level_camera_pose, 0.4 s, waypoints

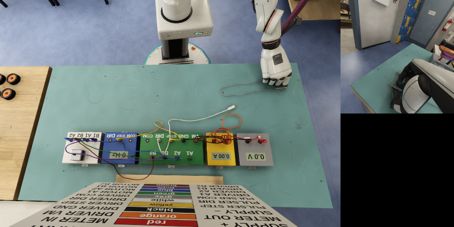R 474 776 436, 28 96 6, 23 -1 -97, 5, tips 24 47 154, 25 86 156, 9 62 106, -14 57 94, -30 55 84. Base. Camera 774, -4 95 32, 100 5 0
R619694359528596506523499403005t500500500i500500500m500500500r500500500l500500500 B500500500

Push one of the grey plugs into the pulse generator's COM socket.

R618694359527596507525499403005t500502500i500499500
